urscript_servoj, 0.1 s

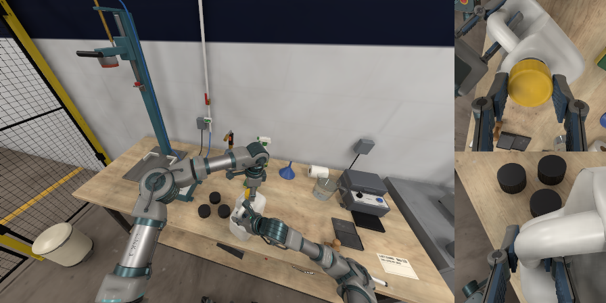R joints 48 37 -53 133 -136 72 28, 438 -10 1044, 50 60 -63, 77 -64 0, 22. L joints 113 4 -94 74 -69 93 166, 485 -62 1168, 0 0 -100, 99 10 0, 46. Torso joints 405. Base. Camera 83 6 1720, 77 6 -63, 8 -100 0
servoj([0.8295, 0.6381, -0.9243, 2.3261, -2.3745, 1.2515, 0.4830]) # right
rq_move(195) # right
servoj([1.9665, 0.0690, -1.6418, 1.2913, -1.1993, 1.6302, 2.8950]) # left
rq_move(134) # left
set_torso([0.405])
set_base([0.000, 0.000, 0.0000])

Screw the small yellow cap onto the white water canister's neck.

servoj([0.8255, 0.6405, -0.9186, 2.3228, -2.3644, 1.2466, 0.4890]) # right
rq_move(255) # right
servoj([1.9662, 0.0661, -1.6420, 1.2876, -1.1990, 1.6315, 2.8936]) # left
rq_move(158) # left
set_base([0.000, 0.000, 0.0001])
